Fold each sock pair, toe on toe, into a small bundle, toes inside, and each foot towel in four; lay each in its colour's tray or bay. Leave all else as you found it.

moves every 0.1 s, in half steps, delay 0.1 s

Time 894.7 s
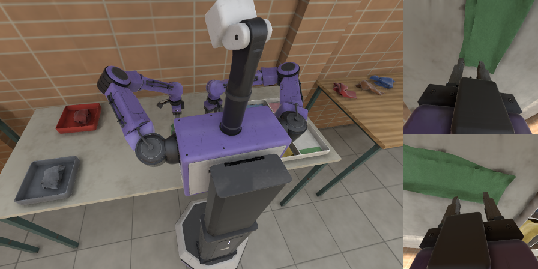C550 R519699451499600503584499555059e598619439 L467705451500600503519503402034e422604395

R468506496498520501500 L437458463504496500500
R466506497498520501500 L435460464505496502504
R469506498498518501500 L435462462505496502500
R469504498498518501500 L433464458505498502500
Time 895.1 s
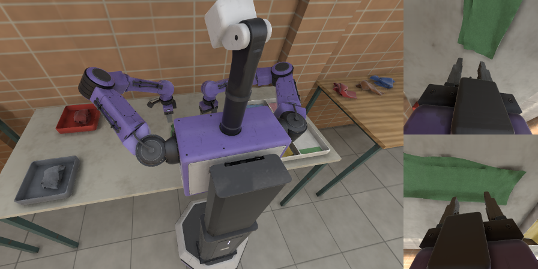C550 R513701451499600502590500545061e592619440 L457697445499600507521507403038e413599384

R472504496498518501500 L434464460505498502500
R472504496498518501500 L435464464505496502504
R475504497498520501500 L440464469505496502500e460506423
R478504498496520502505 L447466470504496500500
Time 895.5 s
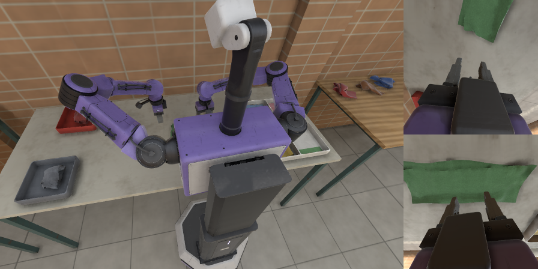C550 R508701450499600501594501534061e586619440 L445691438498599511523511403042e405597370

R482502499496520502500 L454472473505498502500
R485502500498518501497e487504501 L463478478505498502500
R491500499 L478486488
L491494493501498502505
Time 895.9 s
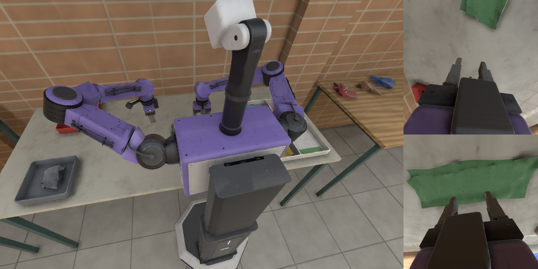C550 R504702450499600499597501523062e583619441 L437685433498599515525515404042e399599358

hold
L500500500498500501497
hold
hold
